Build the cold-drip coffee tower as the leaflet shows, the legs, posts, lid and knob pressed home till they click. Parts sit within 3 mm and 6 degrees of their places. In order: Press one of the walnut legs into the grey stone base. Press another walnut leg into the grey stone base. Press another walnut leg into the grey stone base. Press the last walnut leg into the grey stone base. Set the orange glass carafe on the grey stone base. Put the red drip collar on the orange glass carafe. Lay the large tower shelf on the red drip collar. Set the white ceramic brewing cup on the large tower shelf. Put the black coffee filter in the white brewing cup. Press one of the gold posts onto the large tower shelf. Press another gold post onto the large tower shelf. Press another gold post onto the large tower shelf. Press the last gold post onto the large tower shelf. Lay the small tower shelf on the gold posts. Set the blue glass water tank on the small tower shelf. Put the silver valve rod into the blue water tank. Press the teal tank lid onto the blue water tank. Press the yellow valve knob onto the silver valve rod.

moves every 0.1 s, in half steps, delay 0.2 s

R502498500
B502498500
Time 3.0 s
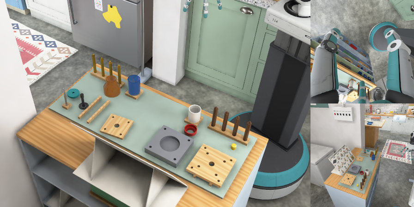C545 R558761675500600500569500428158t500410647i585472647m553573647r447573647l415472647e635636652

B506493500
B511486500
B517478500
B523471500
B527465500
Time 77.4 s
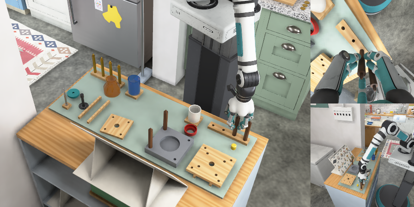C545 R587810528500600500584500446022t500482647i519494647m511515647r489515647l480493647e572667589

Rt500501500i494502500m497495500r501499499l505501500
Rt500499500i494502500m497495500l505501500
Rt500503499i497501498m498498498r503496498l502500499
Rt500512494i486504491m491488491r510485491l513505492
Rt500521488i475508480m485479481r517476482l525508482
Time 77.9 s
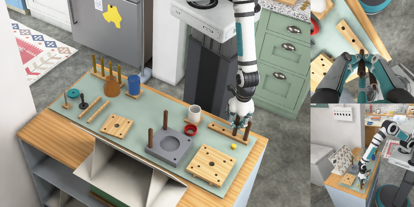C545 R587810528500600500584500446016t500483647i513496648m508511648r491513647l484495648e572667589

Rt500525483i468510473m481473474r521471473l532510475
Ri469510474m481474475
Rr520472474
hold
hold
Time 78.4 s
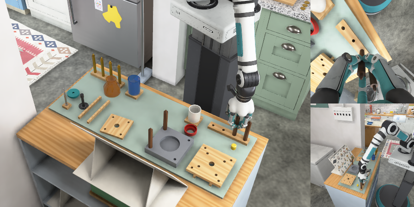C545 R587810528500600500584500446011t500486646i512496646m507510646r492512647l485496646e572667589

R500490504
R500484504
R500482504
R502482504
R502480502
R500482502
R498488504
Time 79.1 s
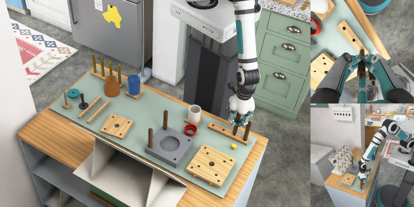C545 R587807528500600500584500446011t500486646i512496646m507510646r492512647l485496646e572665590

hold
Rm481475476r519471475l531508476
hold
R500498502
hold
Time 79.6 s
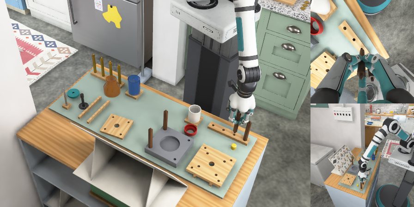C545 R587805528500600500584500446011t500486646i512496646m507510646r492512647l485496646e571663591

R500496502
R500482502
R498466502
R494450502
R488444497
R471456488
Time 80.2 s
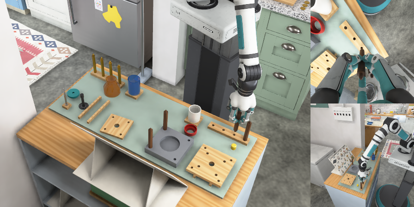C545 R587801528500600500584500446011t500486646i512496646m507510646r492511647l485496646e571661593

R455474477
R446488471
R444496471
R444498473i471508477m482476477r518471474l533505475
R444498473500500500500t500528481i473506478r513475478l534496476
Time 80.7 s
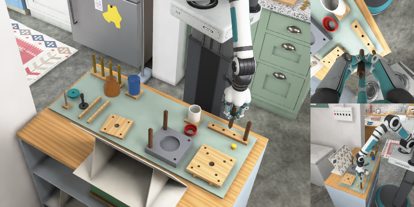C545 R578792523500600500584500446011t500486647i511497646m507509646r492511647l484497646e566658595

R444498471t500521485r515479478l526507479
R444498471i476509479l523510481
R444498473t500500502i504500504m503504505r500502503l496501504
R444498473t500502502i502501504m501502505r501501503l498501504
R444498475t500503501i501501503m501501504r502499502
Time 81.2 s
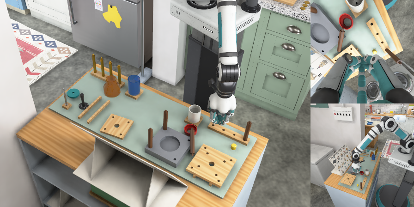C545 R563792514500600501584500446000t500489645i506497643m503504642r495505644l492495643e558662591

R442496475t500508499i496502502m497496503r505494502l504502501
R442498473t500509498i493502501m496495501l505502499
R444500469i493502501l507503501
R444500471t500510495i489503496m493490495r509488494l512504498
R442498471t500518489i477507487m486479487r515479486l519506487
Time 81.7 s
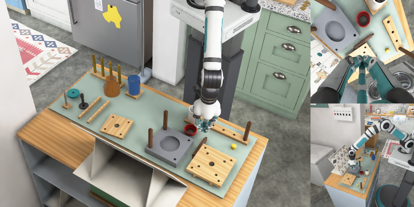C545 R547792506500600500584500446006t500489649i509498650m505508651r493509652l489497648e551667587

R442498473t500523486i470509481m481473481r520472480l525508479
R444498473t500527482i464511474m477467473r523467472l530510472
R444498473t500527481i463511473m477467472r524467471
R446502475t500527482i464512473m477469473r523469473l529511475
R455518481t500528481i463513472m477469472r523469472l530511474
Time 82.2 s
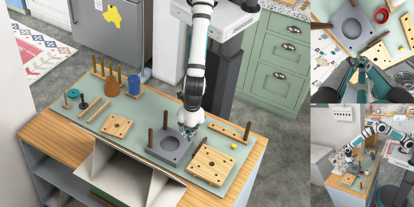C545 R532793497500600501584500446000t500490649i506498650m504506650r495505650l492496648e544675582

R467532486
R484534495t500527481i464512473m477469473r523470473l529512475
R494528500
R500514504t500528481i463513472m477469472r523469472l530512474
Rt500528480i462513471m476468471r524468471l531512473
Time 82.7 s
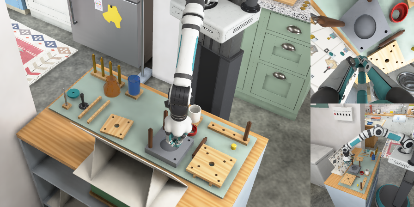C545 R521799491500600501584500446000t500490649i506497650m504505650r496504650l492496648e539685578

R500498504
hold
Rt500529480i462513470m476467470r525468470l531512472
Rt500530479i461513469m475467469
hold
hold
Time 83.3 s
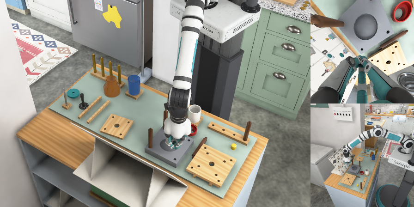C545 R521801491500600500584500446000t500490649i506497650m504505650r496504650l492496647e539686578

Rl532513472
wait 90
Rt500525485i463513471m477468472r524469471l529512476
Rt500531481i479508487m483477482r515482486l520510487
Rt500533482i493506495m495495497r507495496l502504500
Rt500532483i507501502m505508503r496511504l490504505
Rt500528484i515498504m506510503r493514505l485499507
Rt500524485i511496503m505506502l488499505
Rt500514490m502502501l492500502
Rt500504497i504499501m504504501r498503501
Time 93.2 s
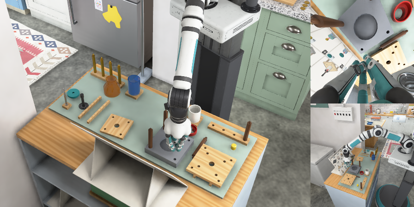C545 R521801491500600500584500446015t500510642i516499653m509515654r492517654l479498655e539686578

Rt500501499i499499496m500500496r502496495l503500494
Rt500493504i498498481m500500481r500496481l502497481
Rt500490506i499496463m501501462r496500462l501495462
Rt500484509i507494463m505507461r494506458l493493462
Rt500484510i510495476m503508473l490494476
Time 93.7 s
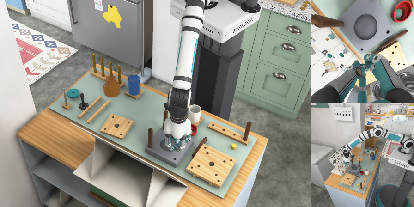C545 R521801491500600500584500446018t500517636i515498643m510512645r490514646l485499643e539686578

Rr500503485
Rt500496503i505499497m502504497r498503496l495498497
Ri503499497m502503497l497499497
R504496506i502499497m501502497l499499497
R515496515
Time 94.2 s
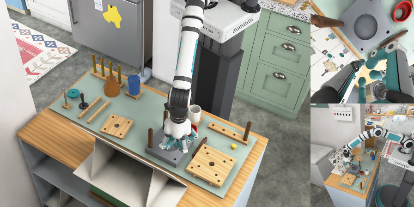C545 R521801491500600500584500446019t500501646i524492611m515521611r485520608l475492611e539686578

R526496527
R536496536
R545496541
R549496543
R547496543
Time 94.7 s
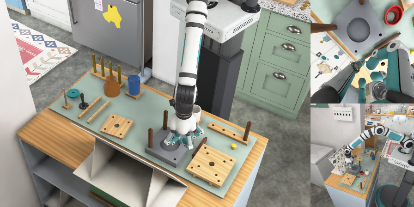C545 R528801497500600500584500446021t500500647i526491608m516522608r484522608l475492609e541681580

R545498541
R543502542500498500500
R542508540500490500500
R542512540500482500500
R542516540502476500500
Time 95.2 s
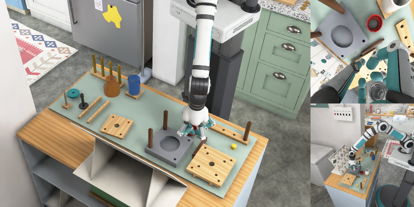C545 R540801508500600500585500447021t500500647i526491608m516522608r484522608l475492609e547671584

R540520538502472500500
R540522538500472498500
R536520534500476498500
R528516526500482500500
R517510517500488500500
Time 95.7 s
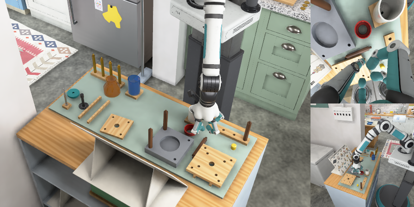C545 R551807518500600500595500469021t500500647i526491608m516522608r484522608l475492609e552668586

R506502508500494500500
R502498504
hold
hold
Rt500492502r503496502
Rt500489504
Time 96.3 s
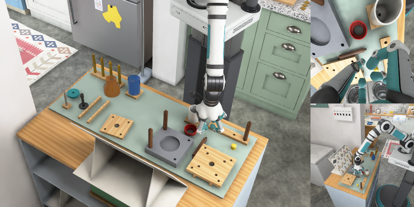C545 R554809521500600501597500476021t500500647i526491608m516522608r484522608l475492609e554668586

Rt500489504r503496502
Rt500489503r503496502
Rt500489503r503496501
Rt500489502r503496501
Rt500489502r503496501
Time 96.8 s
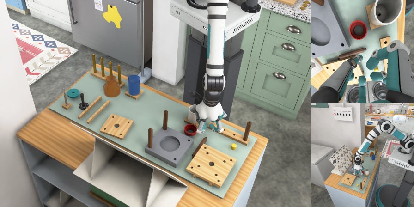C545 R554809521500600501597500476025t500488651i526491608m516522608r487517611l475492609e554668586

Rt500488501r503495501
Rt500488501r503495501
Rt500488501r503495501
Rt500489500r504496501
Rt500494499r503496501
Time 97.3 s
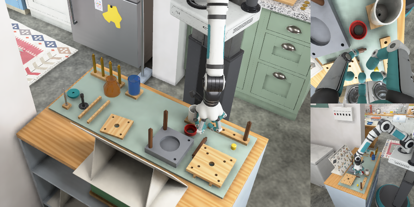C545 R554809521500600501597500476032t500470654i526491608m516522608r492511613l475492609e554668586

Rr502498502
Rt500502499r501499503
Rt500504498r500500504
Rt500505498r500500504
Rt500505498r500500504
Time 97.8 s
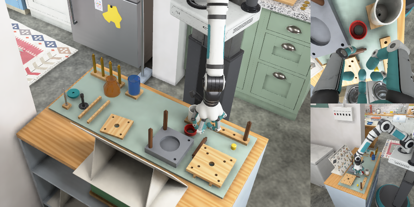C545 R554809521500600501597500476033t500461653i526491608m516522608r495506616l475492609e554668586

Rt500505498r500501504
Rt500505498r499501504
Rt500504497r499501504
Rt500504497r499501504
Rt500504497r499501504
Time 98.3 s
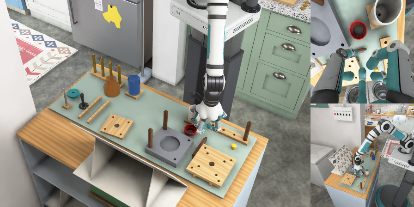C545 R554809521500600501597500476029t500469650i526491608m516522608r495507623l475492609e554668586

Rt500505497r499502504
R498500502t500504497r499502504
R500502502r499502504
R500504502r499502504
R500506502r499502504
R500506504r498502504
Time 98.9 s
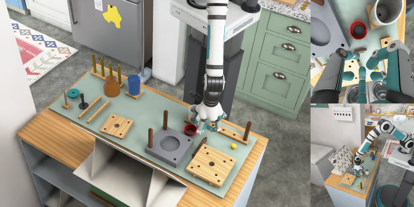C545 R554809520500600501597500476026t500477644i526491608m516522608r493510629l475492609e554668586

R500506504t500500501r498502504
R500506502r498502504
R500506502r498502504
R500506502r498502504
R498506502r498502503
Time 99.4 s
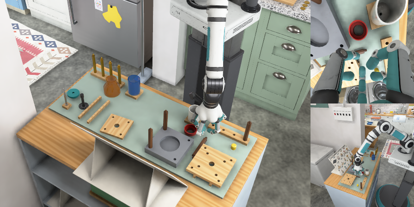C545 R554812520500600501597500476029t500477645i526491608m516522608r491513636l475492609e554670585

R498506502r498503503
R500506504r498503503
R500506504r498503503
R500506504r499502503
R500506504r499502503
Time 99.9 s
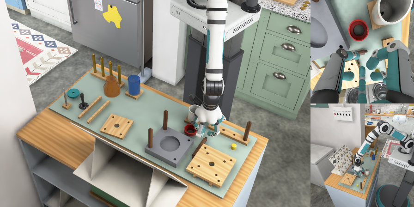C545 R554814520500600501597500476032t500477645i526491608m516522608r488517641l475492609e554671584

R500506504r499502503
R500504502r498503503
R500502502
Rr499501501
hold
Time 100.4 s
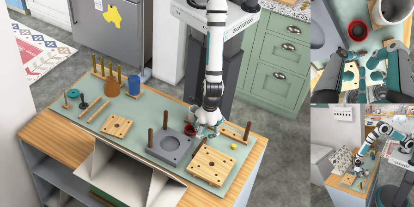C545 R554816520500600501597500476035t500477645i526491608m516522608r485520646l475492609e554673583

hold
R500502502
R500508502
R500512504
R500514504
R500516504
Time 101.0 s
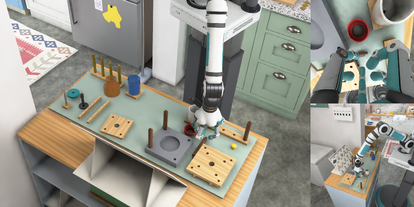C545 R554817520500600501597500476036t500477645i526491608m516522608r484521647l475492609e554674582

R500516502
R500514502
R500514504
R500516504
R498516504
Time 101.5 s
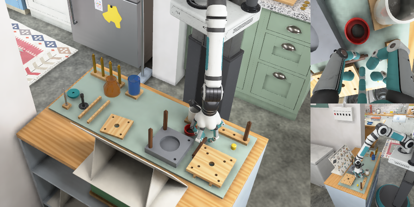C545 R554822520500600501597500476036t500477645i526491608m516522608r484521647l475492609e554677580

R498516502
R498514502
R500510502
R500506502
R500504502
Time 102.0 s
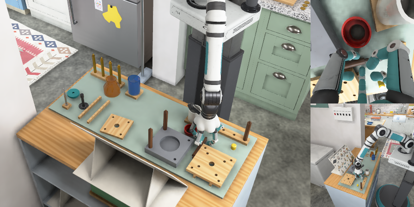C545 R554827520500600501597500476036t500477645i526491608m516522608r484521647l475492609e554680579

hold
R500498504
hold
Rr499501500
hold
hold
Rt500510500r504495501
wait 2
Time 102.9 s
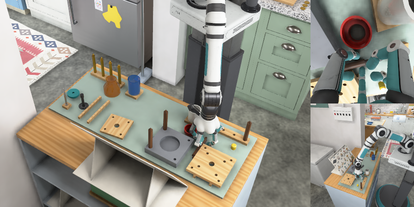C545 R554828520500600501597500476036t500477645i526491608m516522608r484522646l475492609e554681578

Rt500502500r504495500
Rr504495500
Rr504495500
Rt500503497r505494499
Rt500503497r506493497
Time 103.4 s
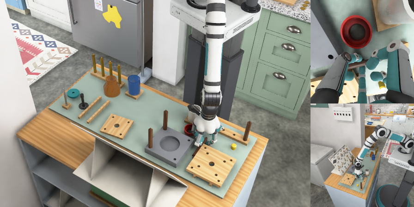C545 R554828520500600500597500476025t500486645i526491608m516522608r489516648l475492609e554681578

Rt500503497r506492495
Rt500504496r504495496
Rt500506495r502497497
Rt500509494r500498498
Rt500511493r499498498
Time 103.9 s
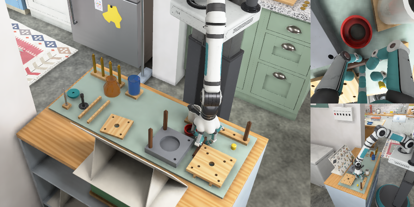C545 R554828520500600500597500476023t500485644i526491608m516522608r491513648l475492609e554681578

Rt500513492r500496497
Rt500512492r501494497
Rt500508494r503489495
hold
Rt500497501r501498500
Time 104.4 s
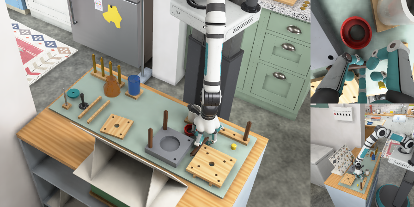C545 R554828521500600501597500476021t500493639i526491608m516522608r488518648l475492609e554681578

R502496504t500496501
R502492506t500497501r500499500
R504492508
R507494510
R509496516
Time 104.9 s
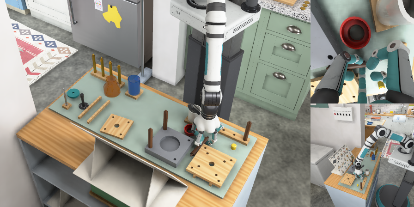C545 R554828521500600501597500476024t500490640i526491608m516522608r487518648l475492609e554681579

R509498519
R509498519
R511496517
R511498519
R511498519
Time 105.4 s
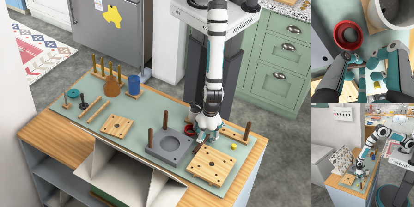C545 R556827524500600501597500476024t500489640i526491608m516522608r487518648l475492609e556679580

R511498519
R511496519
R511498519
R509498519
R507498516
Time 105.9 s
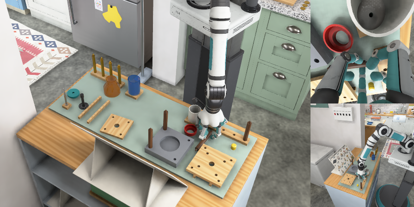C545 R559827529500600501597500476024t500489640i526491608m516522608r487518648l475492609e557676581

R507498512
hold
R500496504
hold
hold
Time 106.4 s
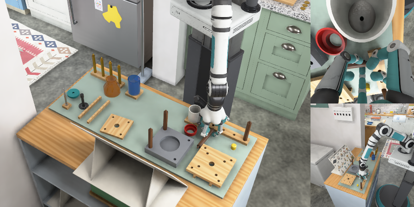C545 R561827532500600501597500476024t500490640i526491608m516522608r487518648l475492609e559675581

hold
R500496502
R502492502
R500486502
R500484502
